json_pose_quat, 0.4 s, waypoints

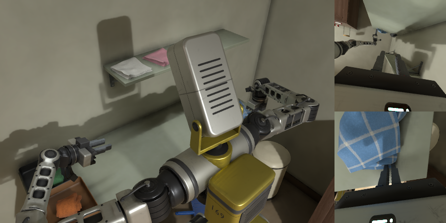R 269 -620 13, 1 2 -100, -5 -100 -2, 8. L 398 174 220, 9 -95 -31, 100 9 0, 30. Base. Camera -303 468 917, 61 -52 -60, -65 -76 0
{"right": {"position": [0.269, -0.620, 0.013], "rotation": [0.011, -1.000, 0.027, -0.002], "gripper": 0.008}, "left": {"position": [0.398, 0.174, 0.220], "rotation": [0.435, 0.546, 0.597, -0.397], "gripper": 0.030}, "base": [0.000, 0.000, 0.000]}

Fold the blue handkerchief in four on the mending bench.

{"right": {"position": [0.269, -0.613, 0.011], "rotation": [0.012, -1.000, 0.027, -0.001]}, "left": {"position": [0.398, 0.173, 0.220]}}
